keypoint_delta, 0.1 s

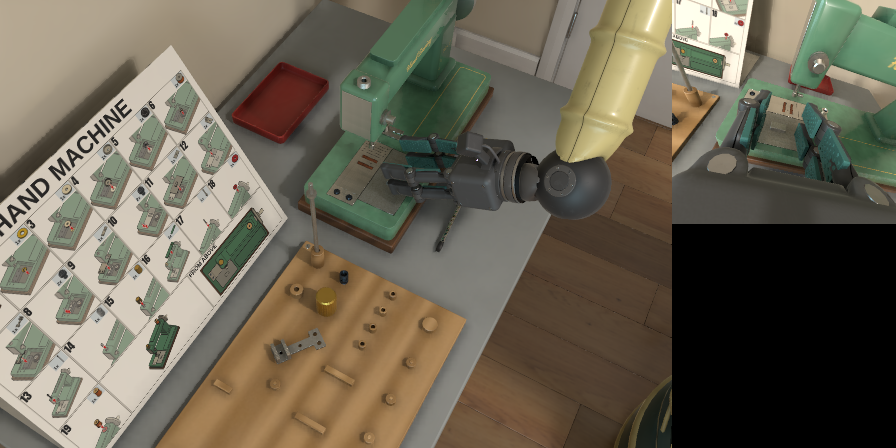R 92 745 616, -78 41 46, 51 0 86, 43. Base. Camera 840, -1 82 57, 100 1 0

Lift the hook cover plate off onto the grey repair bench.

R495503502502500504497500497 B500500500
